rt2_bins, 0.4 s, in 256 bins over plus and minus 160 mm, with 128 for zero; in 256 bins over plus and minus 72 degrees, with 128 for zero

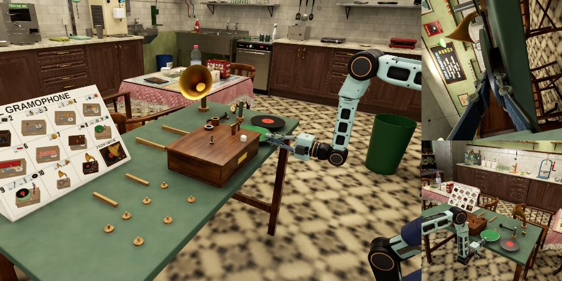R 673 -149 28, 100 -2 -1, -1 0 -100, 9. Base. Camera 337 950 530, 45 -79 -42, -86 -51 3

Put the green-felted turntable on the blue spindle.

0 128 128 137 128 128 128 247 128 128 128
